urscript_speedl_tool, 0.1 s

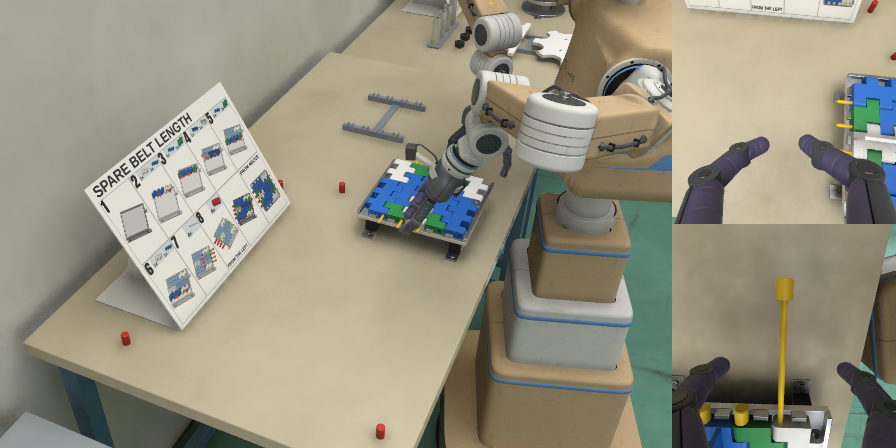R 312 911 1389, -1 100 -2, 91 0 -41, 104, tips 0 -61 146, 0 60 147. L 129 826 1077, -48 87 13, 25 0 97, 28, tips 0 22 146, 0 -22 146. Base. Camera 1830, 0 61 79, 100 0 0

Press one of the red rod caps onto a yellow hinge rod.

speedl(in_tool([0.128, -0.006, -0.012, 0.00, 0.00, 0.00]), a=5) # right
rq_move(75) # right
set_thumb([0.000, 0.013, -0.003]) # right
set_index([0.000, -0.039, -0.002]) # right
speedl(in_tool([0.000, 0.000, 0.000, 0.00, 0.00, 0.00]), a=5) # left
rq_move(199) # left
set_thumb([0.000, 0.000, 0.000]) # left
set_index([0.000, 0.000, 0.000]) # left
set_base([0.000, 0.000, 0.00])
